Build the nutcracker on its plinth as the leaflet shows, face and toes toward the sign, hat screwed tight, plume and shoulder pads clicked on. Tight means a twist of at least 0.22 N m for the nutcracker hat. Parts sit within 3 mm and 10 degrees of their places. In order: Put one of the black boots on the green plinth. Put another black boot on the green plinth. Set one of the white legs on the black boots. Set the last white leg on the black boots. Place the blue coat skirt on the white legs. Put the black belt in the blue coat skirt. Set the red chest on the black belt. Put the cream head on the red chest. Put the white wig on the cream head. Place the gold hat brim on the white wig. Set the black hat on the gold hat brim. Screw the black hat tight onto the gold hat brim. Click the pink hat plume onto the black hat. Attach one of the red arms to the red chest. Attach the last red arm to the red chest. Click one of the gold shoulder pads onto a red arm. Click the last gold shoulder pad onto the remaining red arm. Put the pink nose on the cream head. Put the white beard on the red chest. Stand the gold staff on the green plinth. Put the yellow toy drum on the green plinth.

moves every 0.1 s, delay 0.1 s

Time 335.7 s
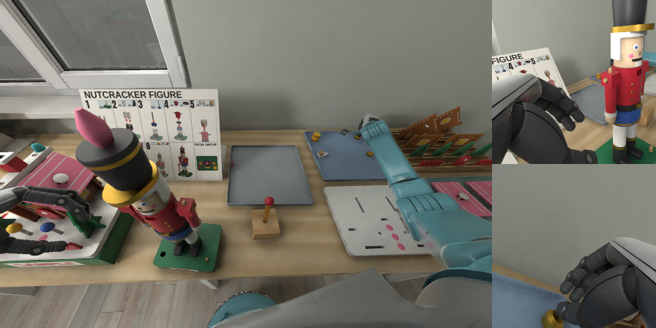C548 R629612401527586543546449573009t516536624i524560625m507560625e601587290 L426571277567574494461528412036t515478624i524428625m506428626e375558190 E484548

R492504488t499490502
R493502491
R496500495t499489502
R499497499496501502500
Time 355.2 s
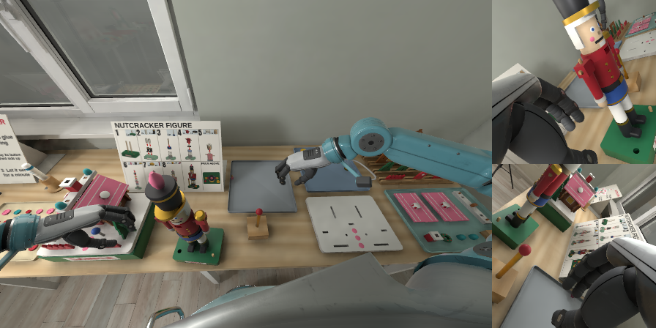C548 R537602326489599508403488519026t515526624i523567625m506568625e626555281 L424606287536593501434527430036t515478624i524428625m506428626e389591204 E484548

R542516527498529500500
R542516526499529500500
R542515526499530501500
R541516526498530501500
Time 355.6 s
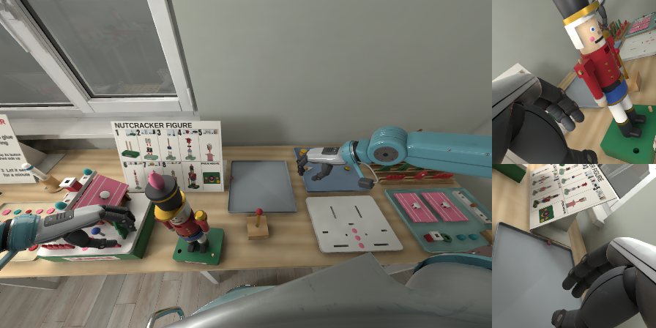C548 R555609338493599509420489559026t515526624i523567625m506568625e630539276 L424606287536593501434527430036t515478624i524428625m506428626e389591204 E484548

R541516527498530500500
R541516528498530500500
R541516527498530501500
R541516528498530500500
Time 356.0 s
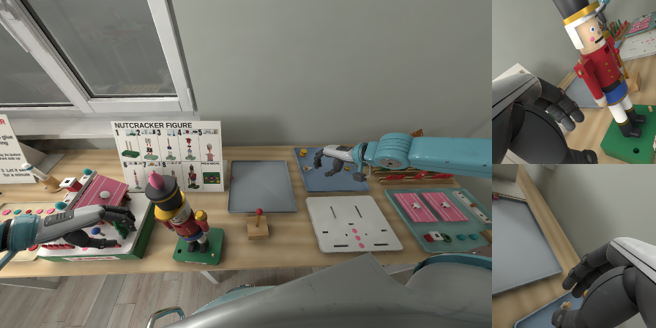C548 R571615348495599509449490585026t515526624i523567625m506568625e630538276 L424606287536593501434527430036t515478624i524428625m506428626e389591204 E484548

R541516528498530500500
R542517528498531500500
R541517528498531500500
R541517528498530500500
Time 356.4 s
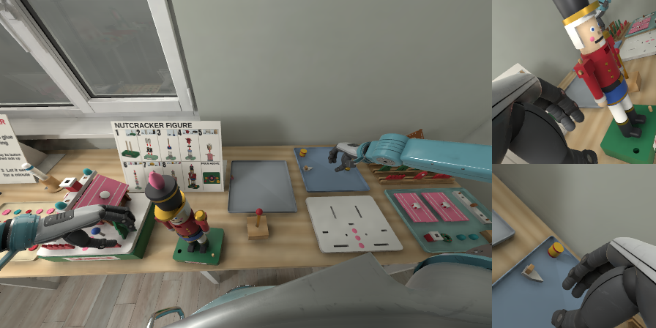C548 R592623361498600507496493600026t515526624i523567625m506568625e629546277 L424606287536593501434527430036t515478624i524428625m506428626e389591204 E484548

R541517528498530500500
R541518527498530500500
R540519527498530500500e478533521
R538521526498530500500
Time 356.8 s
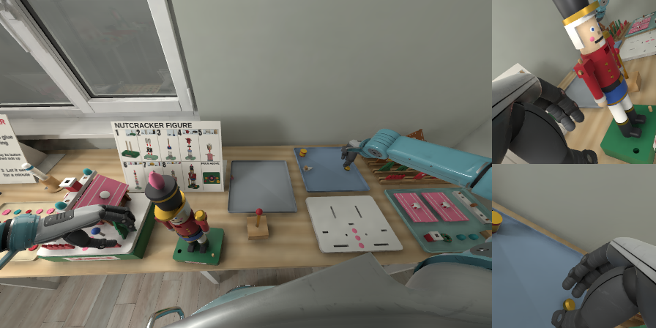C548 R610630373500600504539497592026t515526624i523567625m506568625e624561282 L424606287536593501434527430036t515478624i524428625m506428626e389591204 E484548

R534523525498529500500
R522528516498524500500
R509529507499517500500
R501519502500509500500 L500500500
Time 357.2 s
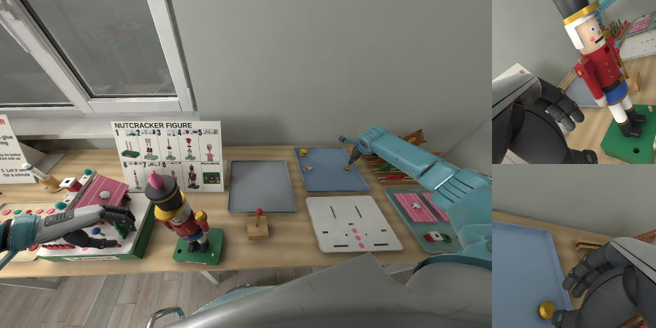C548 R625640382500600501573500569026t515526624i523567625m506568625e611573293 L424606287536593501433527430036t515478624i524428625m506428626e389591204 E484548

hold
hold
hold
hold
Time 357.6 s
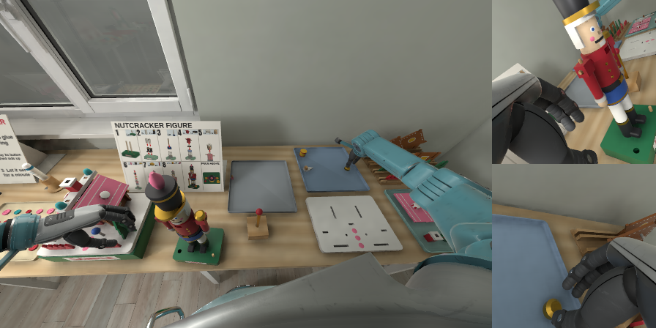C548 R625644383500600501578500563026t515526624i523567625m506568625e607576296 L424606287536593501433527430036t515478624i524428625m506428626e389591204 E484548

hold
R500511499499500499500
R501520499
R500520500
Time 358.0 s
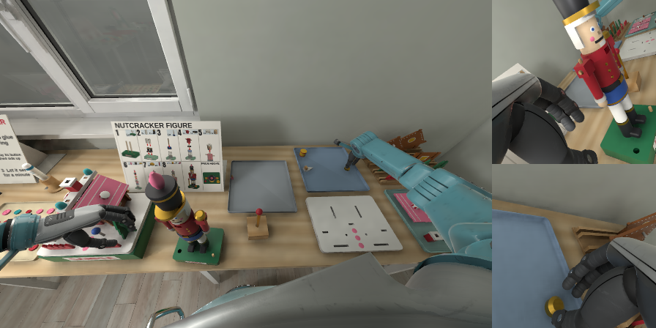C548 R625648382500600500578500563026t515526624i523567625m506568625e606576296 L424606287536593501434527430036t515478624i524428625m506428626e389591204 E484548

R500514500500501500500
R499508499
R500502500500500500500
R500502500t500505500i500496500m500495500
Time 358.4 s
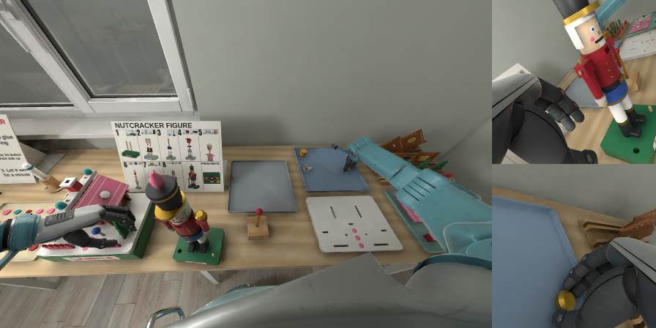C548 R625652382500600500578500562026t515526624i523567625m506568625e603579298 L424606287536593501434527430036t515478624i524428625m506428626e390591204 E484548

hold
Ri500496500m500495500
Rt500506500i500495500m500495500
Rt500504499i500499500m500499500
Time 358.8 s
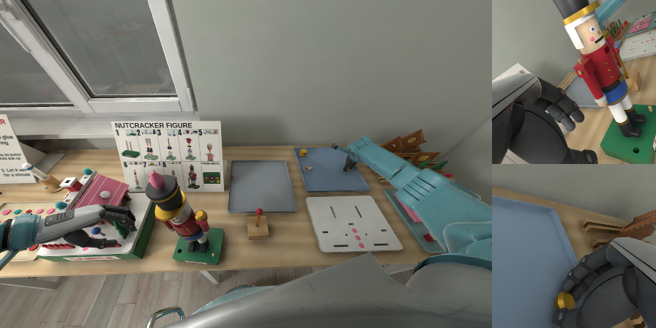C548 R625652382500600500578500562021t515528625i523564625m506564625e603579298 L424606287536593501434527430036t515478624i524428625m506428626e390591204 E484548

Rt501509497i500498499m500497498
Rt501514496i499496498m500496497
R500501500t501514496i499495498m500495497
R500498500i499494499m500494498
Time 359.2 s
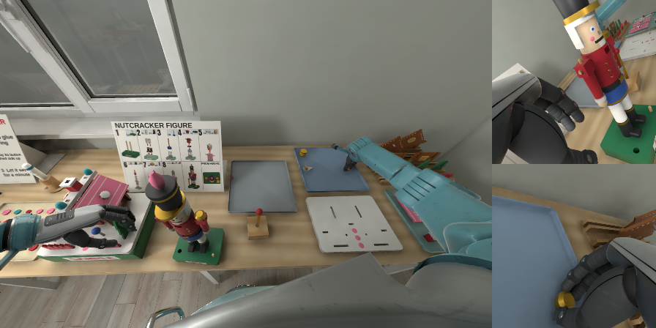C548 R625652382500600500578500562018t515530624i524563625m506563625e602579298 L424606287536593501434527430036t515478624i524428625m506428626e390591204 E484548

R500495500i499494498
R500491500
R500489500
R500488500
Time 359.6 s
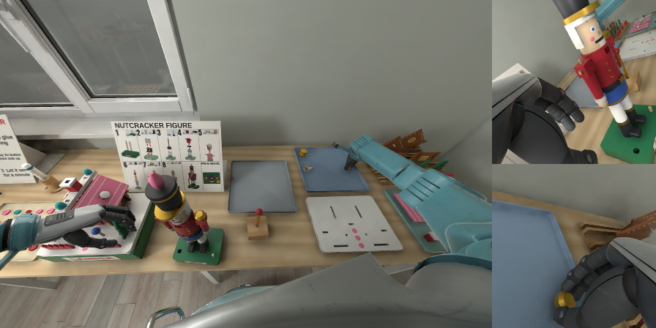C548 R625649382501600500578500562018t515530624i524563625m506563625e604578297 L424606287536593501434527430036t515478624i524428625m506428626e389591204 E484548

R500489500
R500492500
hold
hold
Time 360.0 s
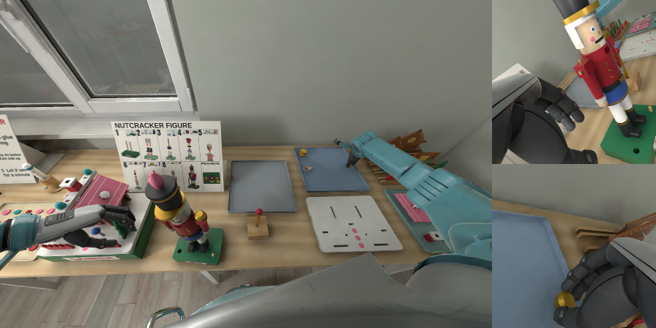C548 R625646382501600500578500562018t515530624i524563625m506563625e606576296 L424606287536593501434527430036t515478624i524428625m506428626e389591204 E484548

hold
R494489498500494500500
R486477496500486500500
R472473492499480501500
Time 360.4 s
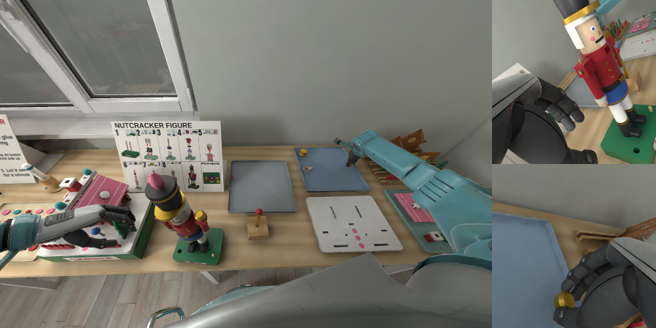C548 R623642382501600500574500567018t515530624i524563625m506563625e608576295 L424606287536593501434527430036t515478624i524428625m506428626e389591204 E484548

R459474489499476501500e523480484
R452476486499474501500
R451477485498473501500
R450479485498473501500
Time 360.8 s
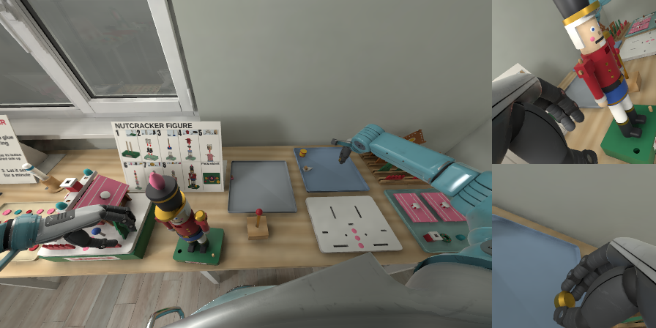C548 R606632377501600499547501588018t515530624i524563625m506563625e618568288 L424606287536593501433527430036t515478624i524428625m506428626e390592204 E484548

R450480486499473502500
R449481486499473502500
R450480486498473501500
R450480485498473501500
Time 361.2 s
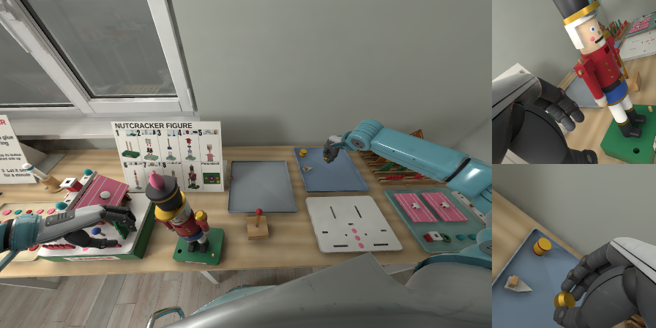C548 R585623371500600498509502600018t515530624i524563625m506563625e621563286 L424606287536593501434527430036t515478624i524428625m506428626e390592204 E484548

R450481485499473502500
R449481484499473502500
R449481483499474501500
R450482482499474501500
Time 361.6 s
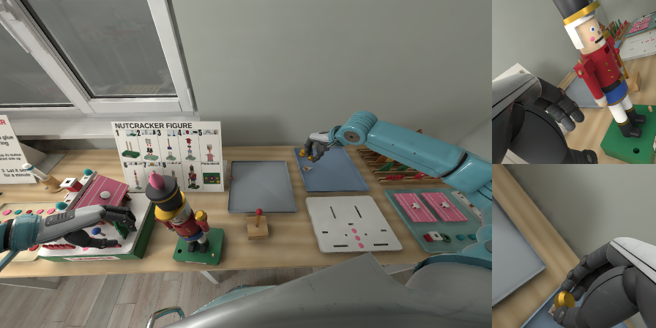C548 R563615364500600496469504595018t515530624i524563625m506563625e620563288 L424606287536593501433527430036t515478624i524428625m506428626e389592204 E484548

R450482481499473501500
R450483481499473501500
R450484480498474501500e481506520
R451484480498474501500
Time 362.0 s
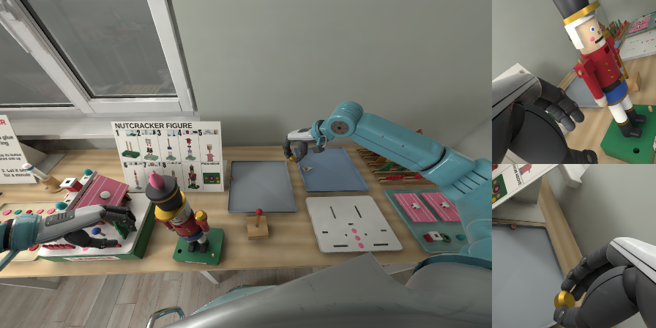C548 R541607355501600495435504576018t515530624i524563625m506563625e615566294 L424606287536593501433527430036t515478624i524428625m506428626e389592204 E484548

R452483479499474501500
R451484477499474501500
R451484476499474501500
R451485475499474501500
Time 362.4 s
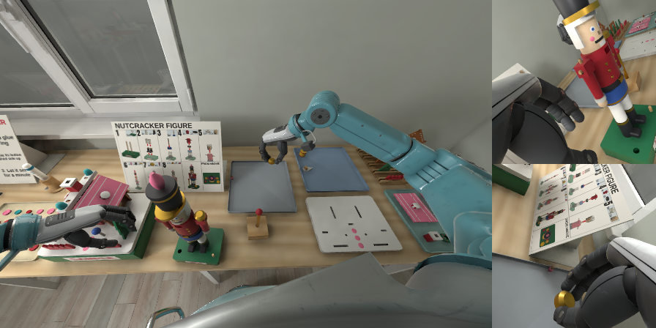C548 R520600346503600495411505545018t515530624i524563625m506563625e604569303 L424606287536593501433527430036t515478624i524428625m506428626e389592204 E484548

R452486475499474501500
R453487475498474501500
R454487474498474501500
R454487473499474501500
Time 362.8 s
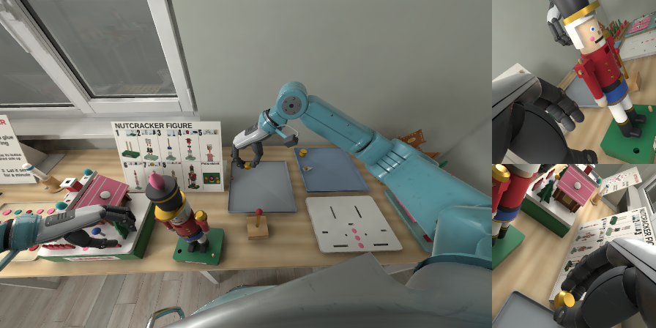C548 R500594335504600494400504507018t515530624i524563625m506563625e587570313 L424606287536593501433527430036t515478624i524428625m506428626e389592204 E484548

R453487473499474501500
R453487473499474501500
R454488472499474501500
R454489472499474501500
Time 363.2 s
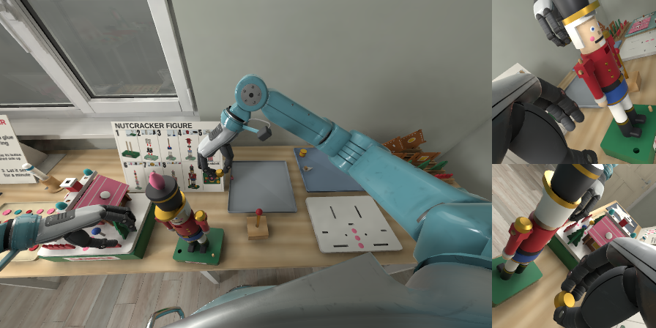C548 R480589322505600494405503468018t515530624i524563625m506563625e566569319 L424606287536593501433527430036t515478624i524428625m506428626e390591204 E484548

R454489472499474501500
R454489471500474501500
R454489470500474502500
R454490469499474501500e445472488
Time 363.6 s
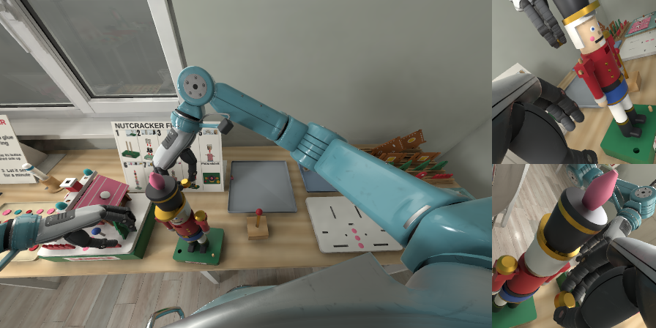C548 R460584310506600496425502434018t515530624i524563625m506563625e541563319 L424606287536593501433527430036t515478624i524428625m506428626e390591204 E484548

R458493469499475501500e449463487
R473502473500476501500e464471487
R491512478500478502500e480485492
R506516487499483501500e497495499
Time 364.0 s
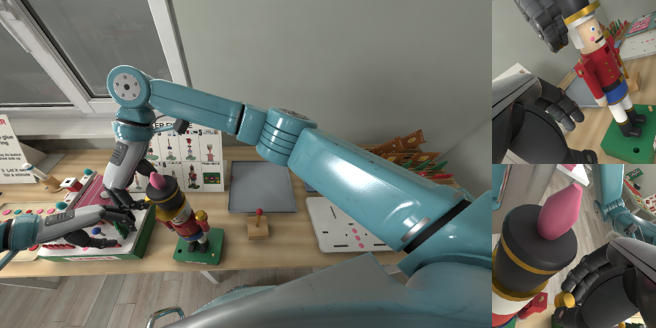C548 R446583297507600497454500411017t515530624i524563625m506563625e520551313 L424606287536593501433527430036t515478624i524428625m506428626e390591204 E484548

R513514495499489501500e507501504
R510508500e508501505
R504503500500499500500
hold
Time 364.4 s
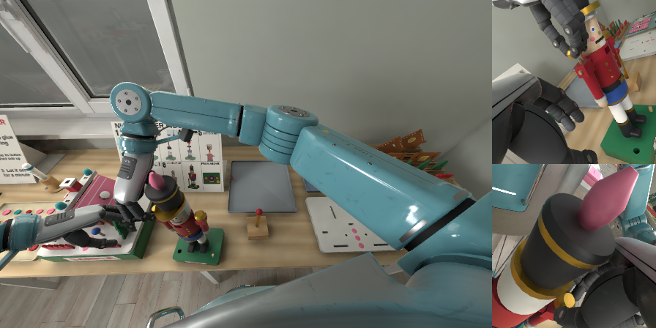C548 R449588295506600497467499406017t515530624i524563625m506563625e520550314 L424606287536593501433527430036t515478624i524428625m506428626e389591204 E484548

hold
R500502499500500501500
R501505498500500502500e505500503
R501505499e505497503
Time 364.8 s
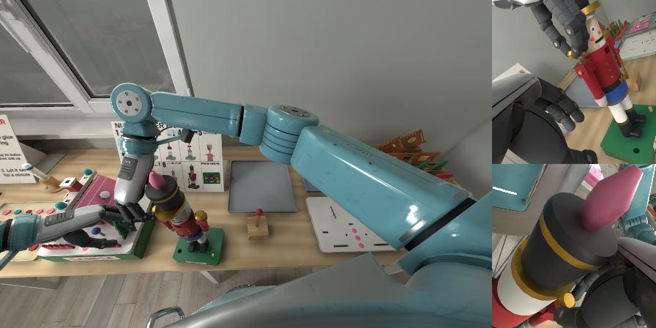C548 R449588294505600497467499406017t515530624i524563625m506563625e521550314 L424606287536593501434527430036t515478624i524428625m506428626e389591204 E484548

R500503500500500501500e502496502
R499502501e501496501
R500503501e500496501
R500502500e500494501
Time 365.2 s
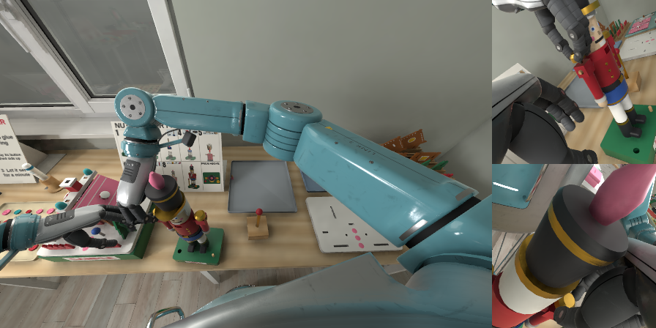C548 R449590294504600497467498406017t515530624i524563625m506563625e522548315 L424606287536593501434527430036t515478624i524428625m506428626e389591204 E484548

R499501499e499495500
Re500495500
R500500499
R501500500e502494502
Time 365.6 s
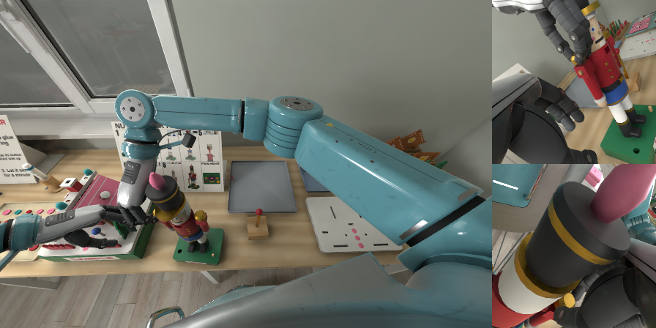C548 R449591294504600497467498406017t515530624i524563625m506563625e522546315 L424606287536593501433527430036t515478624i524428625m506428626e390592204 E484548

R502500500e502494502
R501500501
hold
R499502500
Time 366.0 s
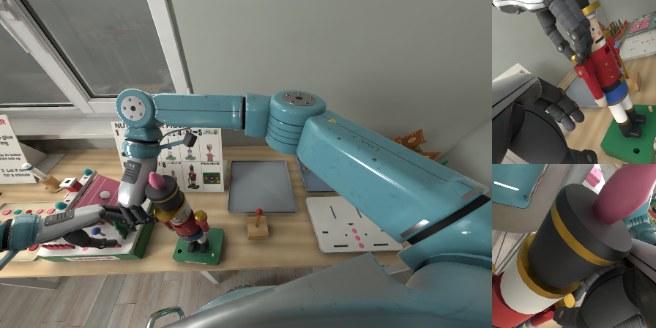C548 R449590294504600497467498406017t515530624i524563625m506563625e523544315 L424606287536593501433527430036t515478624i524428625m506428626e389591204 E484548

hold
R500502500
hold
hold
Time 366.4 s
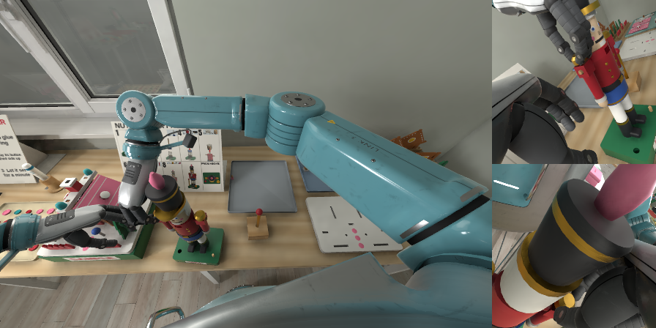C548 R449591294504600497467498406017t515530624i524563625m506563625e523545315 L424606287536593501434527430036t515478624i524428625m506428626e389591204 E484548

hold
R500501500500500501500
R500502500500500502500t500512497m499493497
R500503500
R500503500
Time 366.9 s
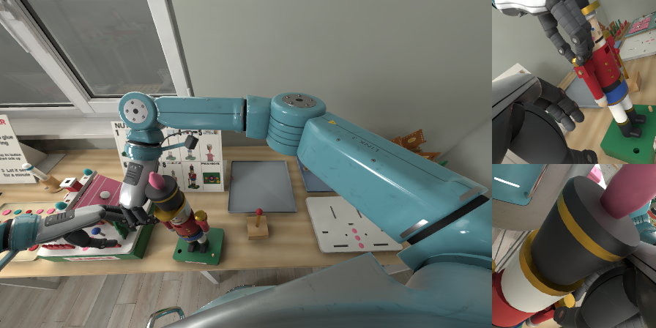C548 R449592294502600497467498406017t515530624i524563625m506563625e523545316 L424606287536593501434527430036t515478624i524428625m506428626e389591204 E484548

R500503500
R500503500
hold
hold
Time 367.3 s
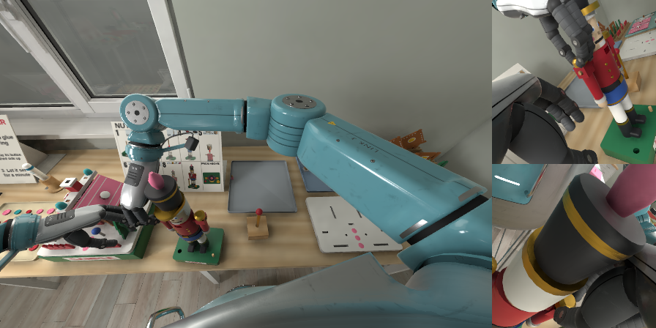C548 R449592294502600497467498406017t515530624i523563625m506562624e523546316 L424606287536593501434527430036t515478624i524428625m506428626e389591204 E484548

R500501500
hold
R501500500
hold
hold
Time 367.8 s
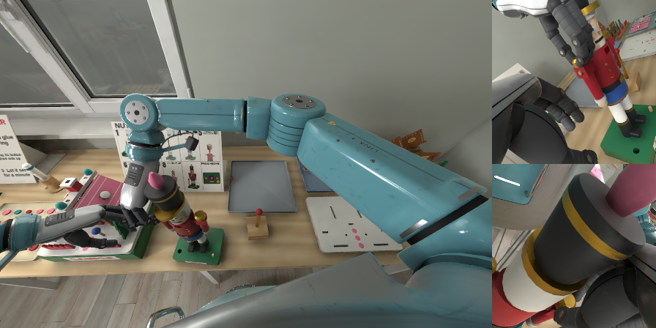C548 R449592294502600497467498406017t515530624i523563625m506562624e523546316 L424606287536593501434527430036t515478624i524428625m506428626e389591204 E484548

R500501500
Rt500511497i500496499m501495498
R500500500t499508498i500497500m501496499
Rt499506499i500498500m500497499
R500499500t499505499m500497499
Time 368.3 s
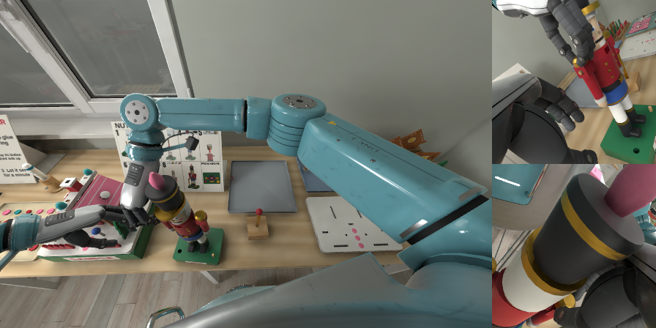C548 R449592294502600497467498406018t515530624i524563625m507563625e524546316 L424606287536593501434527430036t515478624i524428625m506428626e389591204 E484548

R500499500t499504499i500498499m500498499
R500498500t500504499
R500497500t500503499
R500496500i499499500
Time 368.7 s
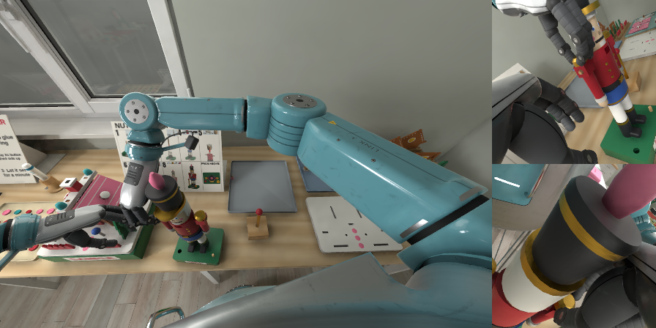C548 R449592294502600497467498406019t514529624i524563625m506563625e524546316 L424606287536593501434527430036t515478624i524428625m506428626e389591204 E484548

R500495500
R500495500t501503499
R500496500t501502500m500500501
R499496501t501501500m500501501
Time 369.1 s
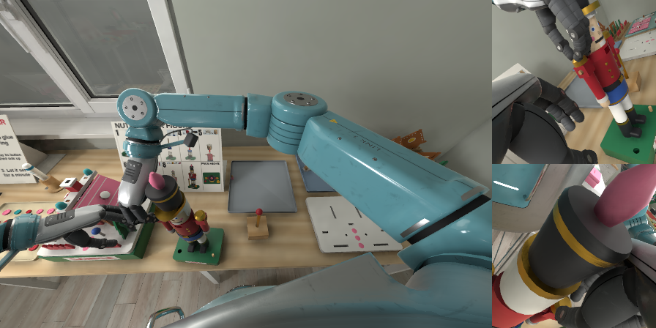C548 R449590294502600497467498406015t514532624i523562625m506561624e524545316 L424606287536593501434527430036t515478624i524428625m506428626e389591204 E484548

R499496500t500499501m500500501
R500498500i500501500
Rt500501500i500499500m500499500
Rt500501500
R500500500t500503499i501500500m500499499
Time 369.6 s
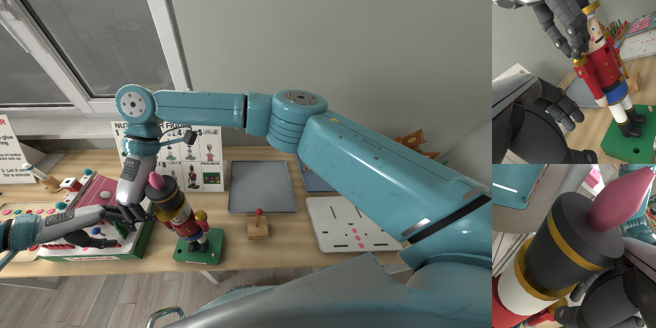C548 R449589294502600497467498406015t515532624i523562625m506561625e523544316 L424606287536593501434527430036t515478624i524428625m506428626e389591204 E484548

R500501500t500502500i500499500m500498500
R503505499503500504500i500501500m500499500
R505509498505500507500t501505499i499498500m500498500
R504507498t500501500i500499500m500500501
R502507500t500502500i500499500m500499500
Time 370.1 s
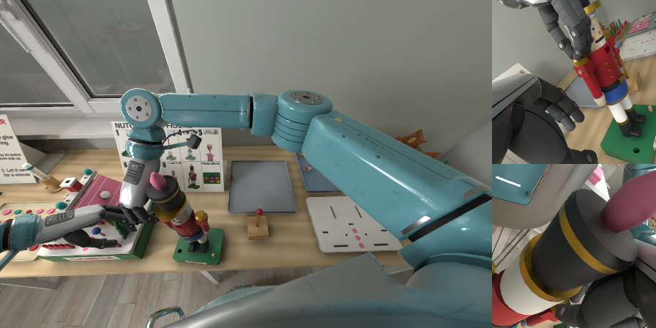C548 R450590294497600501467499406011t515534624i523561625m506560625e527545318 L424606287536593501434527430036t515478624i524428625m506428626e390591204 E484548

R501508501t500505499i500499500m500497499
R502509502
R502509501
R501509500
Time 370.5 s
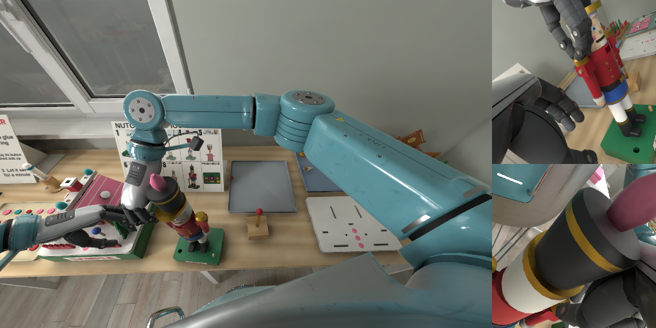C548 R450590294496600501467499406010t515535624i523560625m506560625e527545318 L424606287536593501434527430036t515478624i524428625m506428626e390592204 E484548

R501509499
hold
R503509500501500501500
R503509501
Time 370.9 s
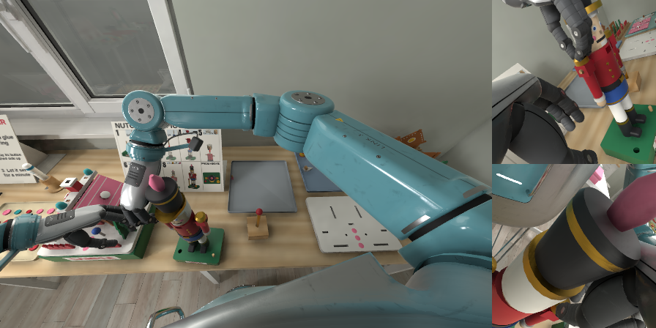C548 R450590294496600501467499406010t515535624i523560625m507560625e527545318 L424606287536593501434527430036t515478624i524428625m506428626e390592204 E484548

R503509502
R502510502
hold
R501512500e503501501
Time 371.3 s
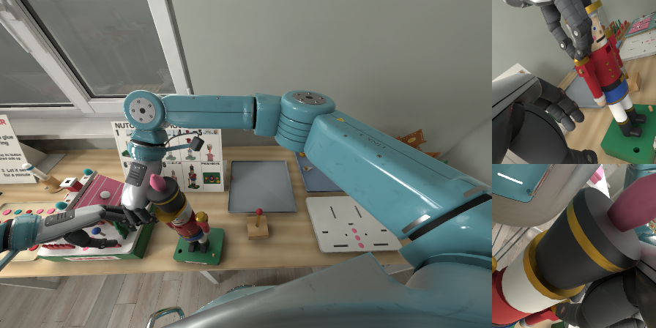C548 R450590294495600501467499406010t515535624i523560625m507561624e528545318 L424606287536593501434527430036t515478624i524428625m506428626e390592204 E484548

Re502502501
hold
hold
hold
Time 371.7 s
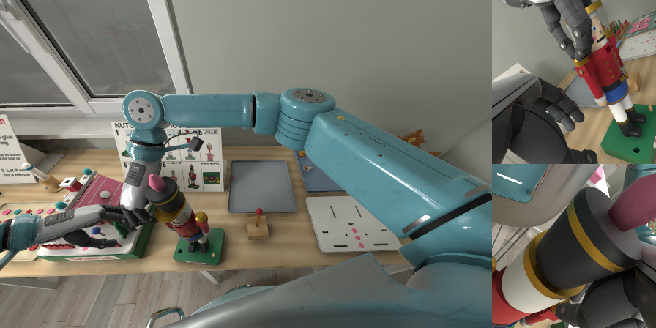C548 R450590294495600501467499406010t515535624i523560625m507560624e527544318 L424606287536593501434527430036t515478624i524428625m506428626e389591204 E484548

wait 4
R502511501
R502510502500499499500t500502499i500501500m500499500
R500511504500492494500t500496500i500505500m500504501
R499512505499486490500t500490500i500509500m500508501
R500513503499489492500t500489501i501509500m500509501
